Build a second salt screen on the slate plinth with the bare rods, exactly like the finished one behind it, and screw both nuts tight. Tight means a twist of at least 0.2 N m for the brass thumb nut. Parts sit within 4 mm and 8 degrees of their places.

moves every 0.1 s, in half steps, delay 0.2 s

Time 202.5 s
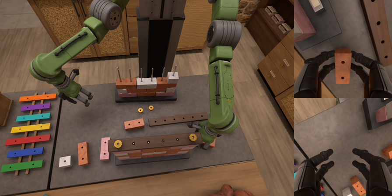C562 R426667340514599503595487472048t518468647i518532646m482533647r482468647e463596400 L569684300500600500533500594033t518524646i518475646m482475646r482525646e573595373

L504442502
L504462502
hold
hold
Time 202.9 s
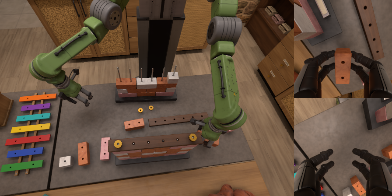C562 R426667340514599503595487472048t518468647i518532646m482533647r482468647e463596400 L569673299500600499533501594033t518524646i518475646m482475646r482525646e573593375

hold
hold
hold
L500460504495496502500e501506519
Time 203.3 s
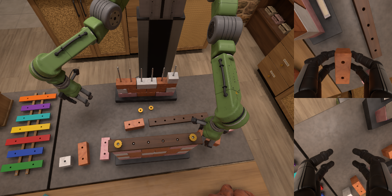C562 R426667340514599503595487472048t518468647i518532646m482533647r482468647e463596400 L569672299500600500533500594033t518524646i518475646m482475646r482525646e573593375

L499424506489492503500
L496402507486492506500
L492394511486492506500
L490388515486490506500
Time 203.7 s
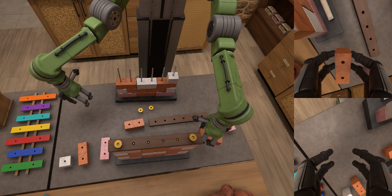C562 R426667340514599503595487472048t518468647i518532646m482533647r482468647e463596400 L569662300498600495529506595033t518524646i518475646m482475646r482525646e574594381

L485388519488490505500
L479392527491490504500
L470398536493490505500
L461410549493492505500
